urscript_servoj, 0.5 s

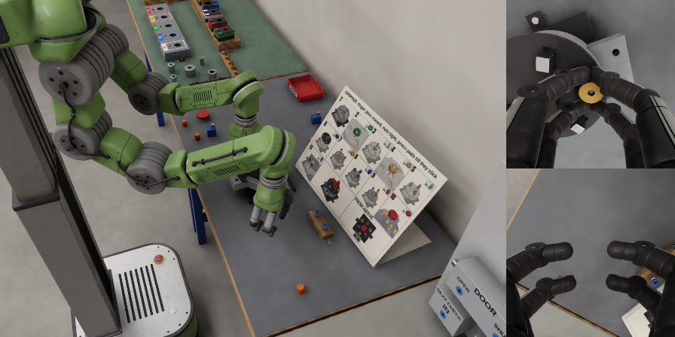R joints 30 -12 56 73 108 161 38, 425 -399 123, 0 0 -100, 76 65 0, 29, tips 18 -23 130, 18 23 131, -18 23 131, -18 -23 130. L joints -43 31 4 79 118 150 141, 450 -150 102, 0 0 -100, -93 36 0, 0, tips 19 4 147, 18 -7 146, -18 -5 147, -18 6 147. Torso joints 801. Base. Camera 135 -1057 1012, 25 67 -70, 94 -35 -1
servoj([0.5272, -0.2042, 0.9808, 1.2704, 1.8931, 2.8095, 0.6584]) # right
rq_move(196) # right
set_thumb([0.018, -0.023, 0.130]) # right
set_index([0.018, 0.023, 0.131]) # right
set_middle([-0.018, 0.023, 0.131]) # right
set_ring([-0.018, -0.023, 0.130]) # right
servoj([-0.7535, 0.5358, 0.0672, 1.3814, 2.0671, 2.6153, 2.4529]) # left
rq_move(255) # left
set_thumb([0.019, 0.004, 0.147]) # left
set_index([0.018, -0.007, 0.146]) # left
set_middle([-0.018, -0.005, 0.147]) # left
set_ring([-0.018, 0.006, 0.147]) # left
set_torso([0.801])
set_base([0.000, 0.000, 0.0000])

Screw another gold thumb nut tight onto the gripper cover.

set_thumb([0.018, -0.023, 0.131]) # right
set_middle([-0.018, 0.023, 0.130]) # right
set_ring([-0.018, -0.022, 0.131]) # right
servoj([-0.7527, 0.5324, 0.0713, 1.3738, 2.0772, 2.6028, 2.4123]) # left
rq_move(254) # left
set_thumb([0.019, -0.008, 0.141]) # left
set_index([0.018, 0.009, 0.139]) # left
set_middle([-0.018, 0.013, 0.137]) # left
set_ring([-0.018, -0.012, 0.138]) # left
